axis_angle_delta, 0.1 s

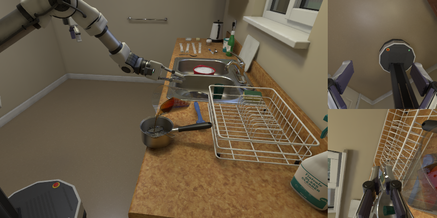R 744 -474 231, 65 -72 -24, -41 -6 -91, 8. L 564 247 280, 0 0 -100, 0 -100 0, 96. Camera 242 -1002 537, 53 66 -53, 78 -62 1

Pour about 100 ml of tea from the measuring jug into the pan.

right position: -0.3 -0.1 0.2; rotation: -0.26 -0.95 -0.20 0.7; gripper: 0.0
left position: 0.0 0.0 0.0; rotation: -0.30 -0.95 0.02 0.1
